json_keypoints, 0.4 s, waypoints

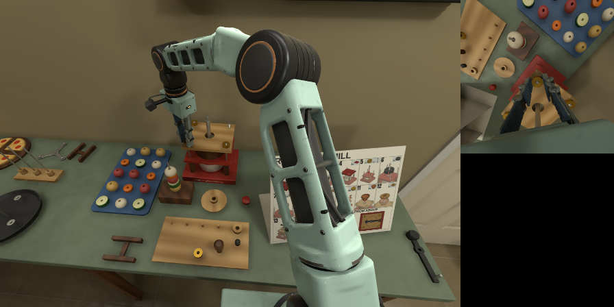R 537 334 212, 0 0 -100, 63 78 0, 27. Base. Head 4 46. Camera -1 140 706, 69 5 -72, 7 -100 0
{"arm": {"points": [536.1, 334.4, 331.7, 521.8, 315.9, 211.7, 551.3, 352.4, 211.7]}, "base": [0.0, 0.0, 0.000], "head": [0.071, 0.804]}

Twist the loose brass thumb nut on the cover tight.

{"arm": {"points": [538.1, 335.4, 331.6, 519.4, 331.4, 211.4, 559.9, 339.5, 211.9]}, "base": [0.1, 0.0, 0.000]}
